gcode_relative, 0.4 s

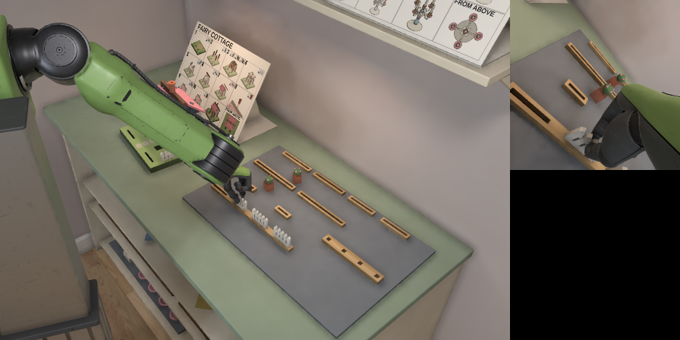R 203 -525 871, -23 -11 -97, 42 -91 0, 0, tips 15 40 124, 16 56 125, 7 44 68, -10 40 60. Base. Camera -821 -268 1859, 73 -22 -64, -28 -96 1

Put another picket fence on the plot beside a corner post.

G91 G1 X0.3 Y0.6 Z14.3 A-0.8 B-0.4 C0.5 S0.6
M100 (middle) 0.1 0.1 -3.3
M100 (ring) 0.0 1.0 -2.9
